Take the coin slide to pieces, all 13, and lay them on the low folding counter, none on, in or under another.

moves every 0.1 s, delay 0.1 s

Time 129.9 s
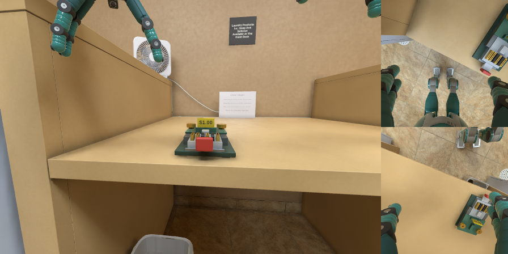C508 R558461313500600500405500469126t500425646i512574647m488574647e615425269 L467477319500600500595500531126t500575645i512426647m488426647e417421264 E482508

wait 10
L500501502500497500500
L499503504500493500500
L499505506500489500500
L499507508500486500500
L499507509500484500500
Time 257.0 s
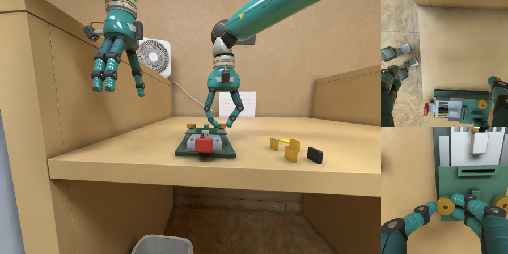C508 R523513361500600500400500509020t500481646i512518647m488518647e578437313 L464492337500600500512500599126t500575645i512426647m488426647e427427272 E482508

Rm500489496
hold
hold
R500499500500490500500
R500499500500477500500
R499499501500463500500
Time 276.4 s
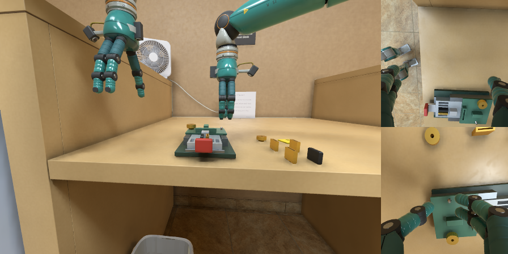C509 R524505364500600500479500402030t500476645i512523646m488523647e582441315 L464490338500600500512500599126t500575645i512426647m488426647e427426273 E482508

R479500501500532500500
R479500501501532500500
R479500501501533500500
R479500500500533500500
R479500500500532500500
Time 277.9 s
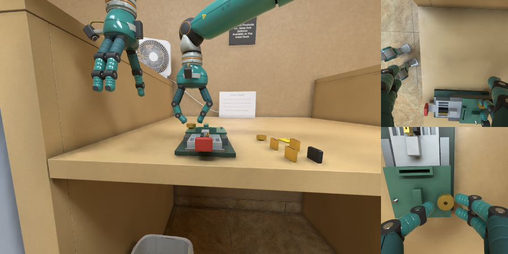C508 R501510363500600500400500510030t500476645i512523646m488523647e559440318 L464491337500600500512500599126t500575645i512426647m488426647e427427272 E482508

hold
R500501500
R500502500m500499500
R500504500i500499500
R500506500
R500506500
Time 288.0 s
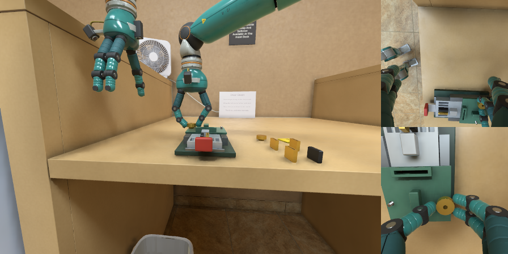C508 R501513363500600500400500509022t500480646i512519647m488519647e559441318 L464491337500600500512500599126t500575645i512426647m488426647e427427272 E482508

Rt500506498i500496499m500497499
Rt500511495i500492497m500493497
Rt500515494i500489496m500489496
hold
Rt500514495i500489496
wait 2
R500500501500489500500
R500500501500477500500
R500499501500464500500
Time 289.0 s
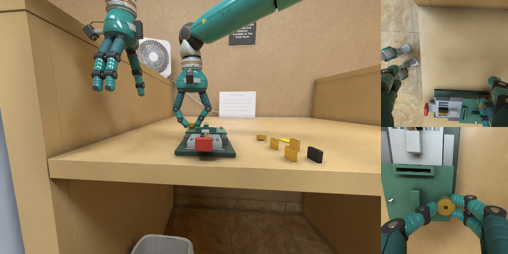C508 R501513363500600500400500498017t500482645i512517646m488517646e559441318 L464491337500600500512500599126t500575645i512426647m488426647e427427272 E482508

R500499501500453500500
R499500501500449500500
R499499501500448500500
R499499501500448500500e499504502
R499500501500448500500
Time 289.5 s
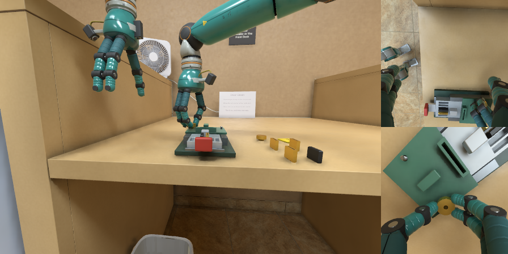C508 R501513364500600500438500422017t500483645i512517646m488517646e560445319 L464491337500600500512500599126t500575645i512426647m488426647e427427272 E482508

R499499501500447500500
R499499501500448500500
R499500500500448500500
R499499500500448500500
R499499500500447500500e500501500
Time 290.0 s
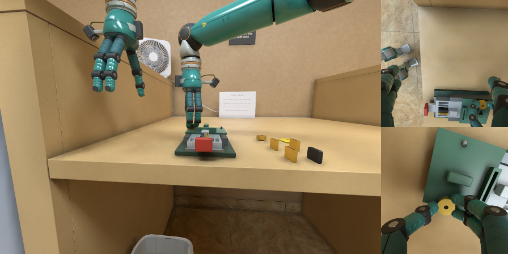C508 R500513364500600500529500404017t500483645i512518646m488517646e561448320 L464491337500600500512500599126t500575645i512426647m488426647e427427272 E482508

R499500500500448500500
R499500499500448500500
R499499499500448500500
R499499499500448500500
R499499499500448500500
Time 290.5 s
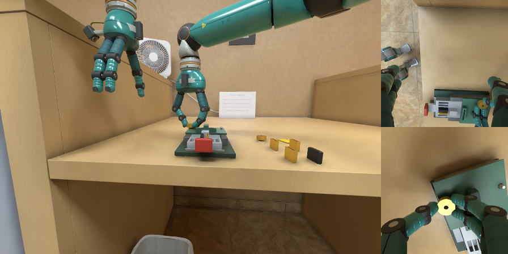C508 R500514363500600500596500470017t500483645i512518646m488517646e561451321 L464492337500600500512500599126t500575645i512426647m488426647e427427272 E482508

R500499499500447501500
R500500499500448501500
R500500499500448500500e501501501
R500499499500447500500
R501499500500448500500
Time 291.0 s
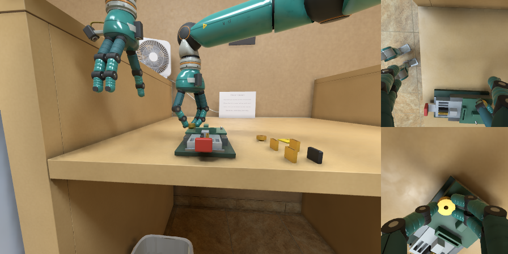C508 R500513363500600500578500563017t500483645i512518646m488517646e562453321 L464492337500600500512500599126t500575645i512426647m488426647e427427272 E482508

R501500500500448500500
R501500500500448500500
R501499500500448500500
R501499500500448500500e501500500
R501499500500450500500
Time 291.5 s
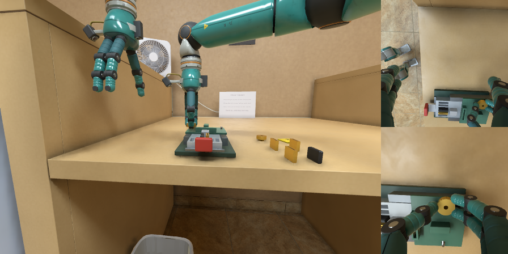C508 R501513363500600500492500600017t500483645i512517646m488517646e563455322 L464491337500600500512500599126t500575645i512426647m488426647e427427272 E482508

R501499501500458500500
R500500501500470500500
R500500501500484500500
hold
hold
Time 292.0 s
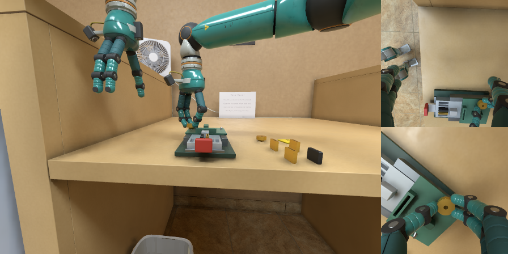C509 R501512364500600500440500580017t500483645i512517646m488517646e563455323 L464490338500600500512500599126t500575645i512426647m488426647e427426273 E482508

Rt500510496i500492497m500492497
Rt500504499i500497499m500497499
Rt500499500i500501500m500501500
Rt500498500i500502500m500502500
Rt500497500i500503500m500504500
Ri500503500m500504500
hold
R500500499t500498500
R500500499500501500500i500501500
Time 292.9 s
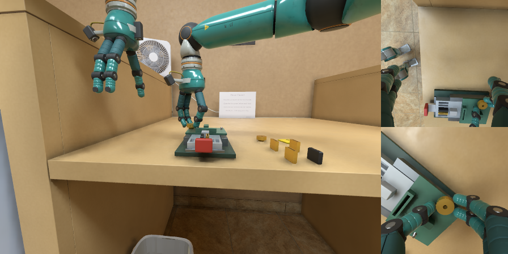C509 R501512364500600500440500580026t500478646i512521646m488521646e563454323 L464490338500600500512500599126t500575645i512426647m488426647e427426273 E482508

R500499500500510500500i500501500
R500499500500522500500
R499499500500536500500
R499499500500547500500
R499499500500551500500e498493499
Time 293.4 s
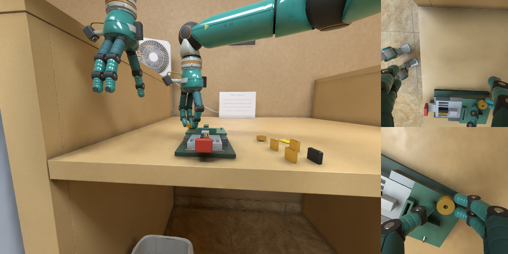C509 R501512364500600500468500595028t500477646i512522646m488522646e563454323 L464490338500600500512500599126t500575645i512426647m488426647e427426273 E482508

R499499500500552500500
R499499500500552500500
R499500500500552500500
R499500500500552500500
R499500501500552500500
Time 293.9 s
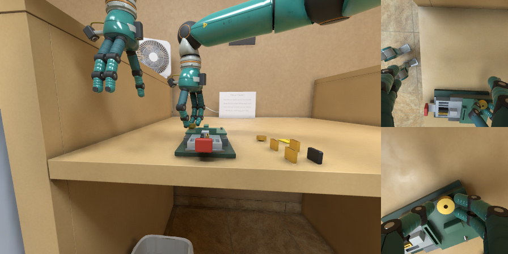C508 R500513363500600500560500580028t500477646i512522646m488522646e562453321 L464492337500600500512500599126t500575645i512426647m488426647e427427272 E482508

R500500501500552500500e498494499 Le500500499
R500500501500552500500
R500499501500552500500
R500500501500552500500
R500500501500552500500
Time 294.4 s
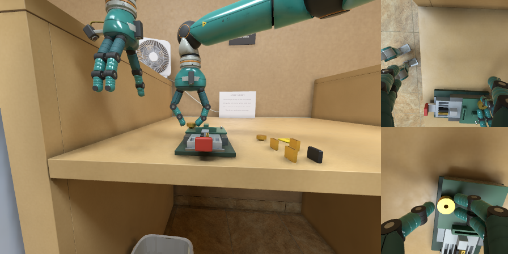C508 R500512363500600500600500496028t500477646i512522646m488522646e561451321 L464491337500600500512500599126t500575645i512426647m488426647e427427272 E482508

R500500501500553500500
R500500501500552500500e498493498
R501500500500552500500
R501500500500552500500
R501499501500552500500
